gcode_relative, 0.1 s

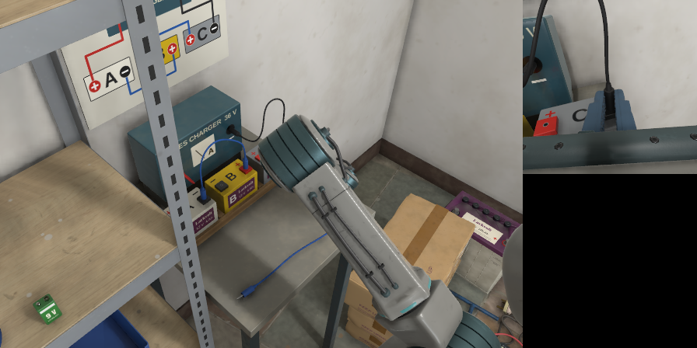R 681 -176 109, 98 -10 -15, -10 -99 0, 12. Base. Camera -16 404 907, 56 -41 -72, -59 -81 -1

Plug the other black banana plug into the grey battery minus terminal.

G91 G1 X0.0 Y0.0 Z-0.5 A0.0 B0.0 C0.0 S0.0
